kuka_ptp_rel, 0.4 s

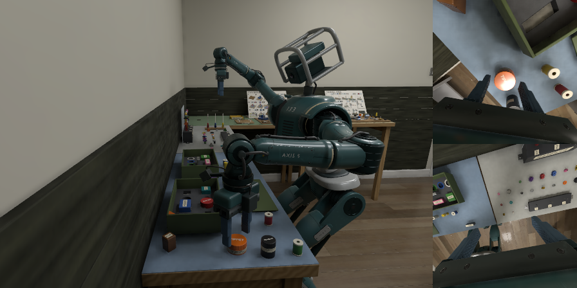R joints 151 55 -116 90 -57 115 -145, 382 -335 319, 0 0 -100, 0 -100 0, 110. L joints 86 80 -81 78 88 -95 -50, 421 560 42, 0 0 -100, -74 -67 0, 60. Torso joints 250. Base. Camera 506 1070 400, -7 -96 -26, -100 7 0

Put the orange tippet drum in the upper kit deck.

L: PTP_REL {A1 -1.46, A2 -0.04, A3 -0.54, A4 0.02, A5 0.13, A6 1.93, A7 0.06}
L: GRIP(37.4)
